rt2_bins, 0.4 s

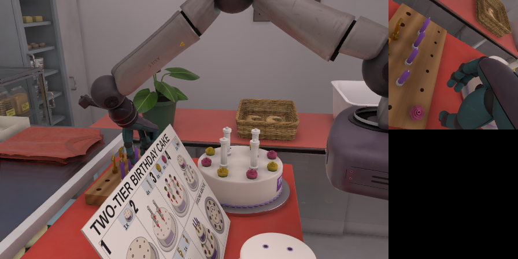R 639 29 146, -1 0 -100, 1 -100 0, 40, tips 15 19 124, 23 74 125, 6 74 126, -10 40 66, -22 39 59. Base. Camera 107 727 539, 43 -83 -35, -89 -45 -2

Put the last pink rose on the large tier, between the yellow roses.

0 133 135 122 128 128 130 150 128 128 128 128 128 128 128 128 128 128 128 128 128 128 128 128 128 128
